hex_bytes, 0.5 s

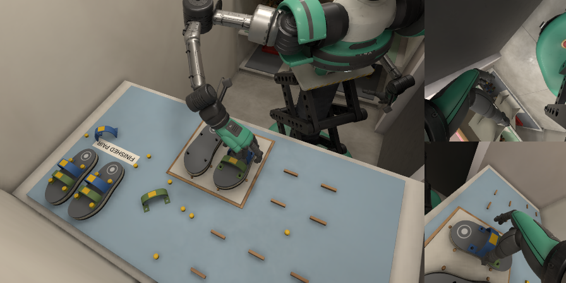R 20 663 429, 0 100 1, 86 1 -51, 94, tips 15 -8 124, 24 101 126, 6 101 126, -10 40 66, -22 40 59. L 663 943 872, -37 61 70, -82 -57 7, 96, tips 15 12 123, 21 -106 124, 4 -106 125, -13 -107 122, -28 -104 102. Base. Camera 1596, -8 81 58, 99 10 0

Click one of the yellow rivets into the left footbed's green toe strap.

7E781F668800800800051800800800800800800800800800800800800800800800800800800800800800000800800800800800800800800800800800800800800800800800800
